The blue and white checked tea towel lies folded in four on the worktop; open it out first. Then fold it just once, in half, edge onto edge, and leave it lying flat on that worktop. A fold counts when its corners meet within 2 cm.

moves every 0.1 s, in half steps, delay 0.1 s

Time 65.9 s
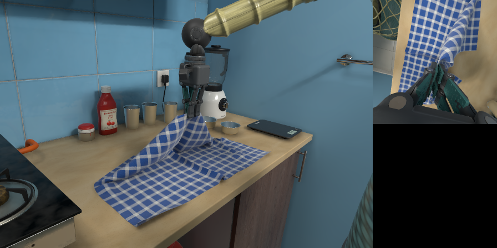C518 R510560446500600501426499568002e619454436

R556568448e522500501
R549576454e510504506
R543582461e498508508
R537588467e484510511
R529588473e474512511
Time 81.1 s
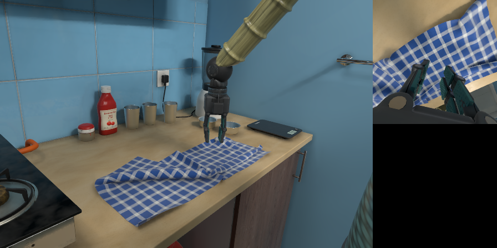C518 R528585465501600500600499505036e593440412

R421506485500462502500
R421510485498464500500
R422510487500464500500
R422510487500464502500
R421508485500464502503
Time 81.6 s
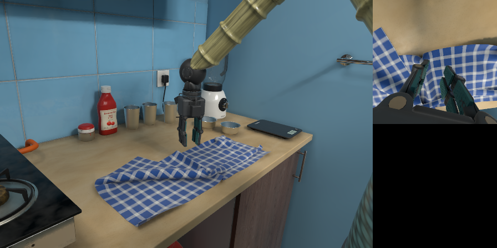C518 R507588461501600500592499539036e582447417

R422508487500462502500
R422510487500462502500e465536523
R421510485500464502500e465538521
R423508484500464500500e461538517
R421508485500464500500
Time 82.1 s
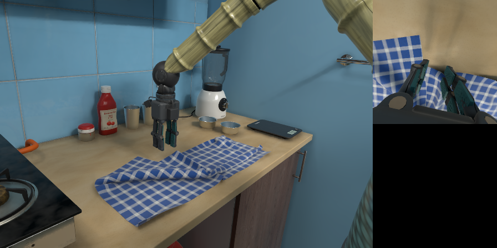C518 R483590457500600500570500571039e569458423

R424508486500464502500
R440508490500472502500
R458506493500480502500
R480502495
hold
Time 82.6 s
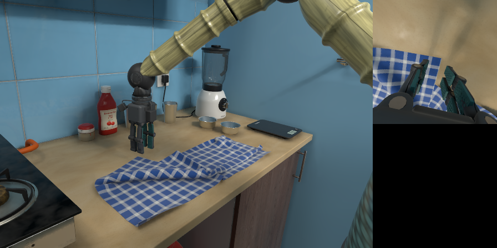C518 R467592454501600500550500587039e561466425

hold
hold
R500534500500494500500
R500564498500490500500
R500554500500492500500
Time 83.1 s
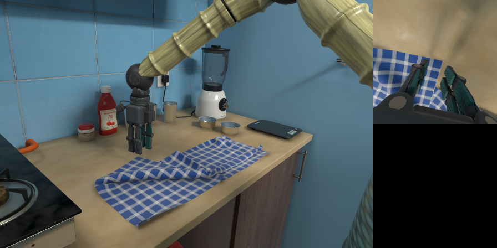C518 R467597454500600500547500588039e559469427

hold
hold
R500500498
hold
hold
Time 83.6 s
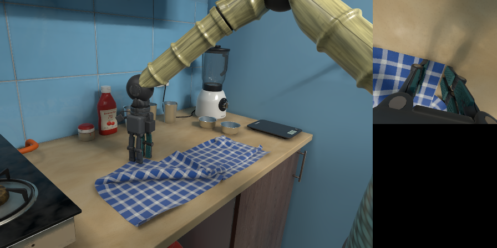C518 R467601454500600500545500589039e559470427

R500500498
R500502498
R500504500
R500506500
hold
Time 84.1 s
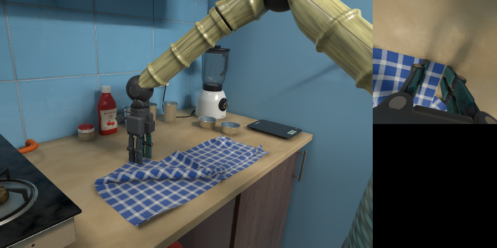C518 R467602454500600500545500589039e558470427

hold
R500504498500500500492
R498504494
R496506490502500498485
R496506490
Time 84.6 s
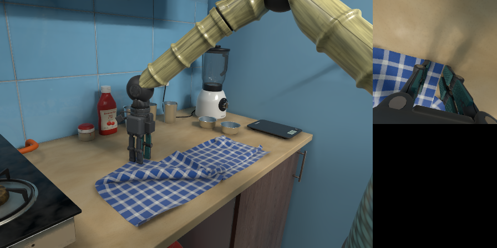C518 R467602453499600500545501589031e559470427

R496506490500500498490
R496506490500500500500
R496504490500500500493
R494504486500500500494
R494504488500500500495
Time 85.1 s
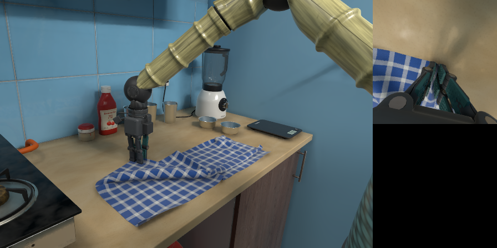C518 R465602450500600500545500589003e557470425

hold
hold
hold
hold
hold
R500500500e506506510
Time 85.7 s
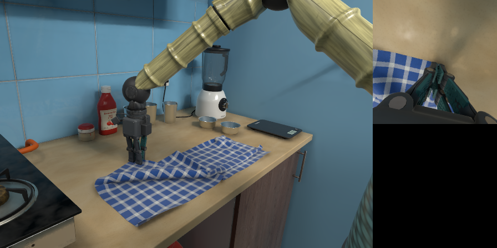C518 R465602449499600500545500589002e556470425

Re517516527
Re525524543
Re530530549
Re530534549
Re530538549
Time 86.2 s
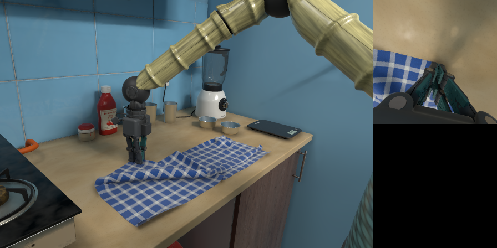C518 R465602449500600500545500589002e563476435

Re530540547
R502490496502496500500e527526533
R504470490504488500500e522500513
R505444478504478502500
R507424464506472506500
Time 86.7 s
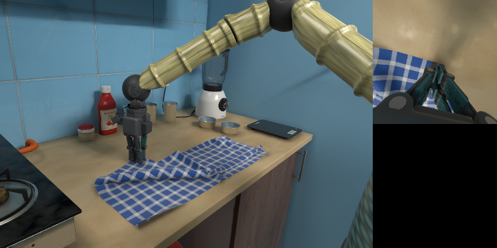C518 R465598448499600501540499592002e570478442

R510416454510468508500
R512420446512466508500e541440475
R514430438514468508500e541444473
R516440433516470509500
R516448427516470511500
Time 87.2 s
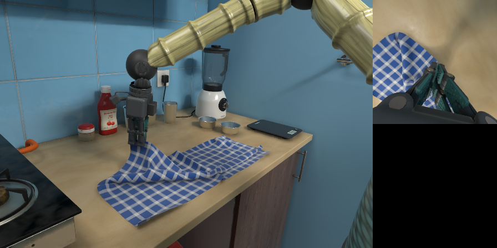C518 R468578434490599511512490599002e581462434

R518456423518470511500
R518466423518472509500e520446453
R517476421520472509500e514450450
R517486421522472509500e506448438
R519496419522474509500e496448426
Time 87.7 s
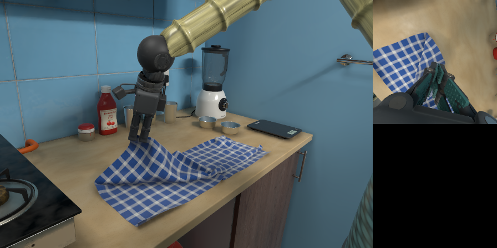C518 R473568413475594524487472595002e586447419

R519504419522474507500e485450420
R520516423524474505500e475456413
R518526425524474505500e465464409
R516534427524474505500e455472411
R516544431524474503500e443486420
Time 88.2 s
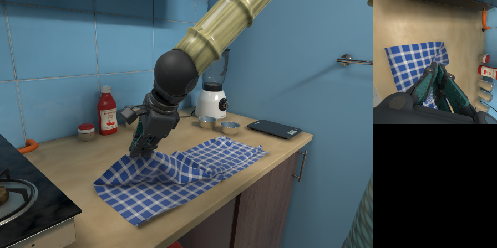C518 R478572392462585536468451581002e578436395

R514556438526474501500e434502432
R512566446526474497500e424518446
R510574454524474495500
R509568464520476495500
R507554476514482496500
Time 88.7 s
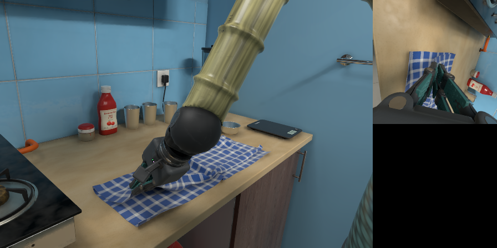C518 R481588377453576544450435557002e558441381

R506534488508490496500
R502514496504494498500
R500502498502498500500
R500498500
hold
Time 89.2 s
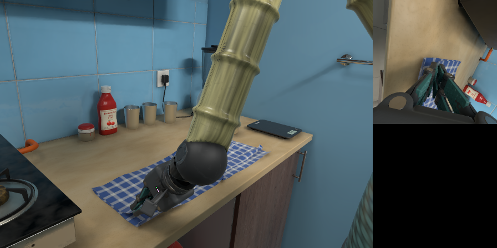C518 R482594375451575545445433550002e553443380

hold
R500500500
hold
R500508500
R500516500
R500520500500500502500
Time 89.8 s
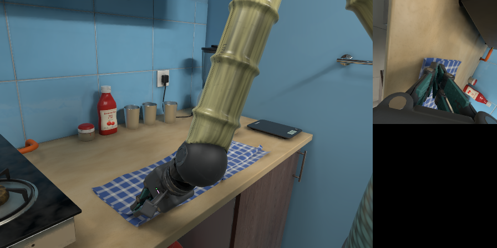C518 R482595375451575545445433550002e552444380

R502518498500500502513
R502510498
hold
hold
hold
R506500496
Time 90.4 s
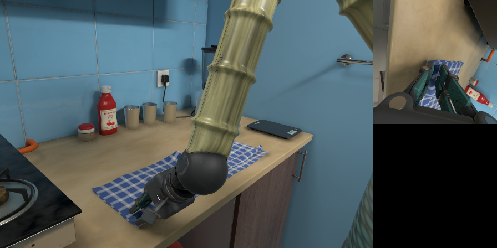C518 R482598375450574545445433550016e549446381

R514500488
R521498481
R525498477
R527492475498502500500
R527482477496504498511
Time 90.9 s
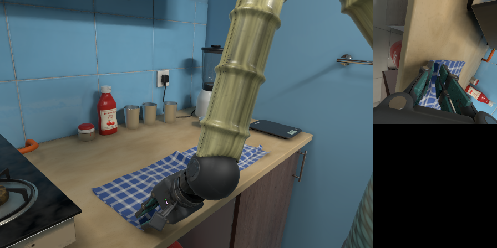C518 R487598371450574545445433550016e550446380

R520458487488512498500
R512440500480520497516
R506454514478526497500
R503482522480530499507
R499500528482532499500
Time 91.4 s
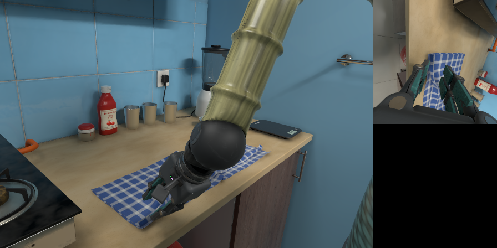C518 R491588371460582542456443569042e564437383

R499502530484532499507
R503502530484532499500
R503502532484532499507
R499502532484532499500
R501502530484532499506
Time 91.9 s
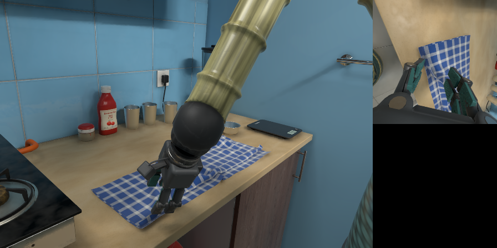C518 R492589378472588539477454586056e566439390

R501502530484532499500
R501504532484532497507e512518552
R501502532484532497500e514520554
R501502530484532499507e516520550
R501502528484532499500e516520548
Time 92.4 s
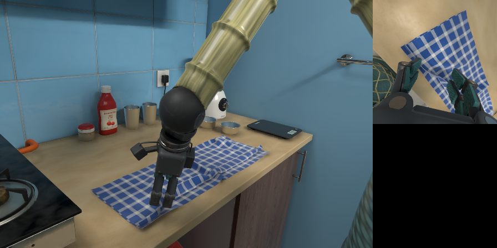C518 R492589387486594530507470595078e571444405

R501502530484532499507e518520547
R501504530484532499500e517522545
R501504530484532499507e519522545
R501502530484532499500e519522545
R501502530484532499506e519522543
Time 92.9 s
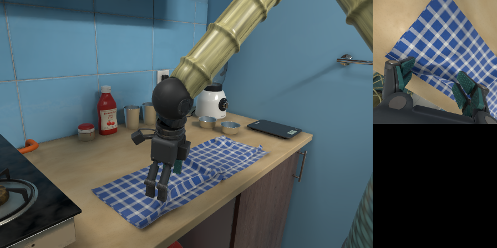C518 R492590395494598520533483593093e575449415

R501502530484532499500e521524541
R501502530484532499507e521524541
R501502530484532499500e521524541
R501502530484532499503e521524537
R501502522488524498500e519520529
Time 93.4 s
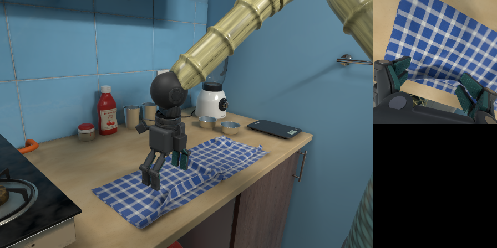C518 R492591403499600506559496580109e580455427

R500500514492516500500
R498500506496508500500
hold
hold
R500498500500500500500
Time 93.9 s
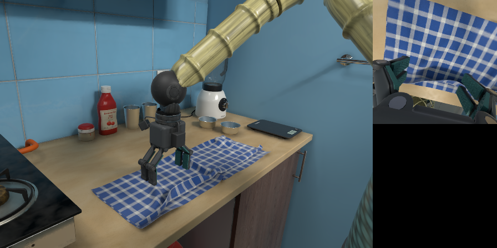C518 R492591406500600500567500574110e583459431

R502500502
R509512518
R515524536
R524538551
R528546557e517526531
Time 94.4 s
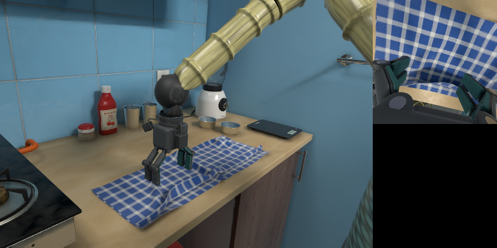C518 R495595411500600500568500574110e585460433

R525544533e507522524
R518534503e496508506
R519516481e496494492
R527504473e504486490
R531498471e510482488
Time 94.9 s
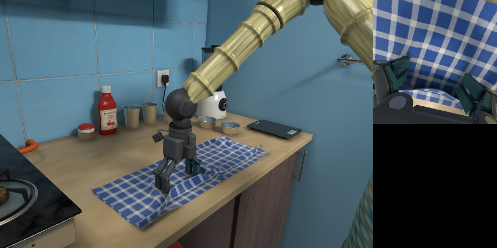C518 R501603415500600500568500574110e586464437

R529500473e510484488
R527502473e506488490
R523504477e504488492
R521506481e502492494
R519508483e500494494
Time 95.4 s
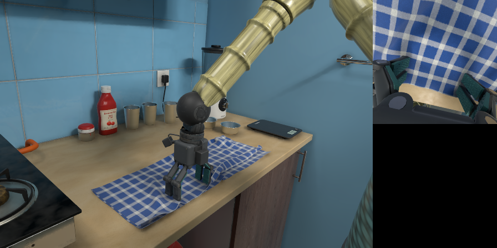C518 R509604408500600500568500574110e588459434

R514506486e498496496
R510504490e498498498
Re500500498
R502498498
R502484500
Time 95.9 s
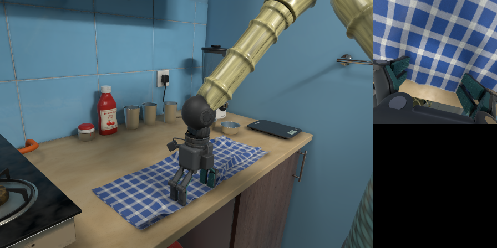C518 R511605406500600500567500574110e588458433

R502468500
R504450502e540484501
R508444510e552486504
R525458541e569498518
R540476575e583510531
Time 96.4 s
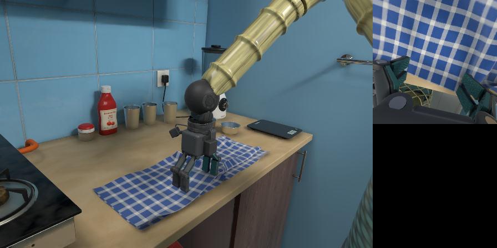C518 R513594407500600500567500574110e596455433

R549490592e587520537
R549496594e583524533
R551498594e581526529
R551498594e579526525
R551498596e575526524
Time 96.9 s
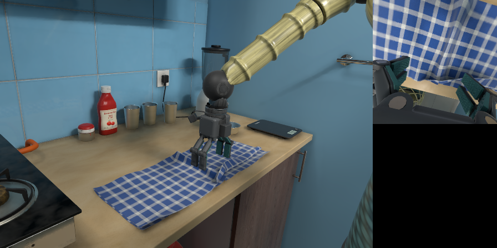C518 R528592435499600499567501574110e624462443

R549498596e571528520
R549498596e569528516
R549498590e562528514
R538498573e546522508
R526498551e528514505
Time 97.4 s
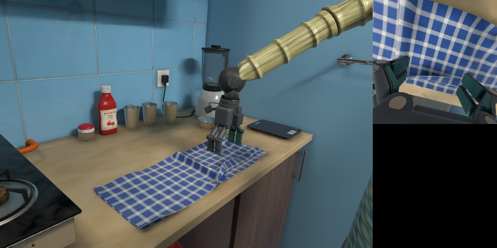C518 R540592457499600499567501574110e640469448

R513498526
hold
hold
hold
R509514518
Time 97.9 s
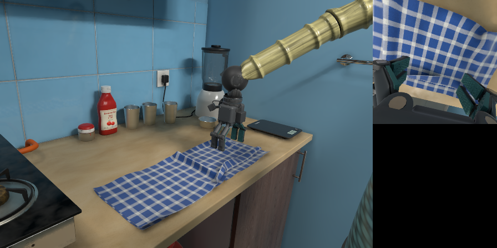C518 R542591462500600500568500574110e644471448

R519528535
R528542547e515530518
R529548545e515534520
R523544523e506524514
R516534499e502510506
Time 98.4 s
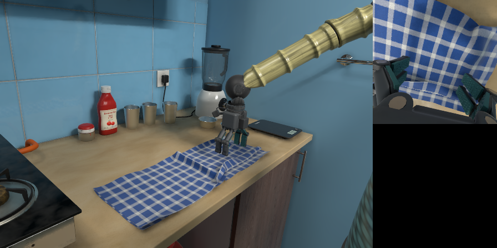C518 R549602472500600499568501574110e647478452

R517514481e510500498
R523500475e522496491
R529494473e530494489
R531494471e532496489
R527498473e528496491
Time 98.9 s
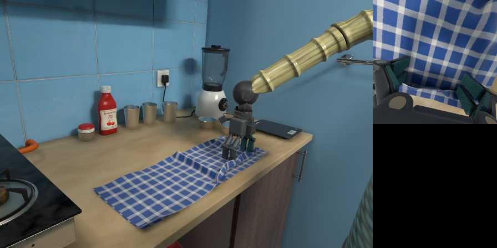C518 R555603466500600500567500574110e653477450

R523502477e520496491
R521506479e516500493
R519508481e516502495
R516506485e512502498
R510504490e506502500
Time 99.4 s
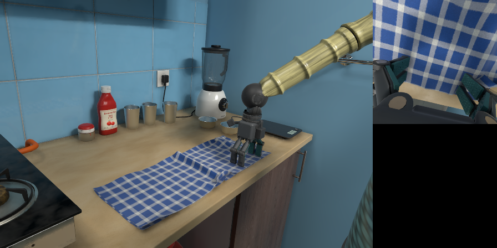C518 R561605461500600500567500574110e658477449

R506504494e502502500
R502498498e502500498
R502474500e514494492
R502450500e525488483
R502436500e529484477
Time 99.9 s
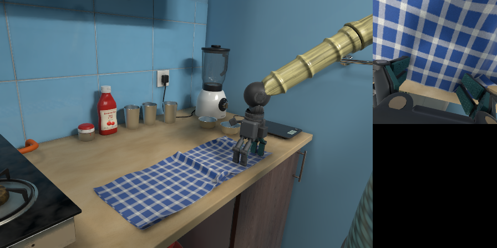C518 R562602460500600500567500574110e660477448

R502440500e525484479
R500462500e514490488
Re502496496
hold
hold
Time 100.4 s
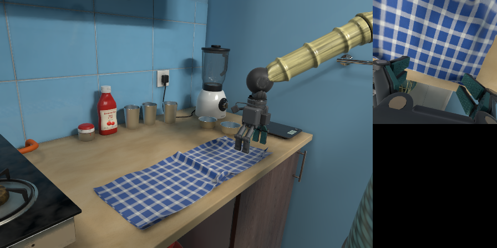C518 R562592460500600500567500574110e665474444

R500498504500492500500
R500498512500482500500
R499500520500474500500e508520512
R499500524500468498500e508524514
R499500526500464500500
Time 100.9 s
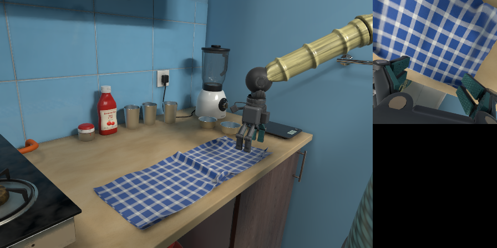C518 R562592464500600500553500585110e667477446

R499500524502462500500
R499500526502464500500
R499498526500464500500e508522512
R501498524500464500500e510522510
R501500526500464500500e506520510
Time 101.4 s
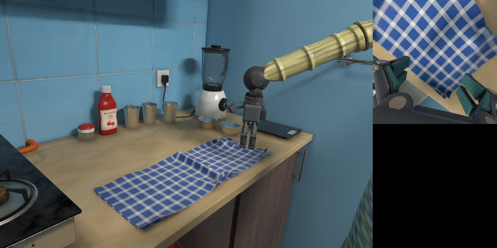C518 R562591472500600500520500598110e669483448

R499500524500464500500e504520510
R499500524500464500500e506518508
R499498526502464500500e502518508
R499500526502466500500e502518508
R499500526500466500500e500516508
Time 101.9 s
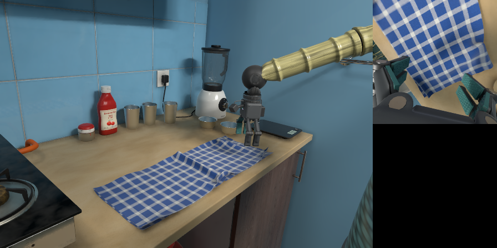C518 R562592479500600500486500599110e670488451

R499498524500464500500e500514508
R499498524500464500500e500514508
R501500526500464500500e500514508
R501500526502464500500e500514506
R499498526502464500500e500514506
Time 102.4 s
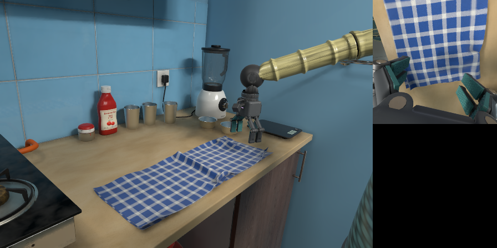C518 R562592486500600500454500589110e670492453

R499500522500464500500e498516508
R499502520500464500500e498514508
R499508520500466500500
R501518518500472500500
R498536514502484500500
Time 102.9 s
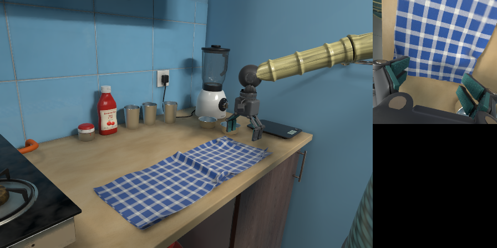C518 R562593492500600500430500571110e670495455

R498550508502494500500
R500548504e488516510
R500534500e494514508
R500516498e498508504
hold
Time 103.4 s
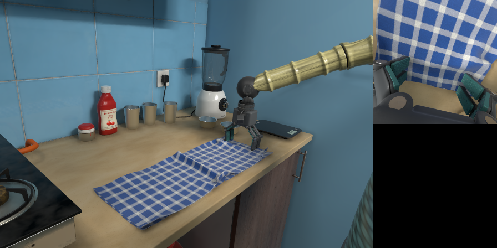C518 R562604493500600500426500568110e667499457

hold
hold
hold
R500502498
R500504498
hold
